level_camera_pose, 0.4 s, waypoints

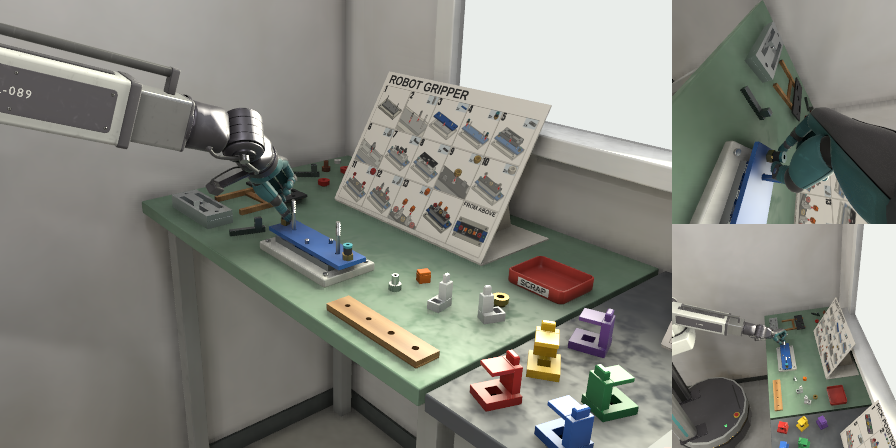R -94 468 1203, 48 87 14, -27 0 96, 0, tips 15 34 122, 16 62 122, 6 36 86, -8 32 78, -18 32 70. Base. Camera 529, 0 38 93, 100 0 0
R477617551548587514473500596000t500500500i500500500m500500500r500500500l500500500 B500500500

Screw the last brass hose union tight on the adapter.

R476617551550587505490500600000t502520492i502484496m501498496r500499496l501499496
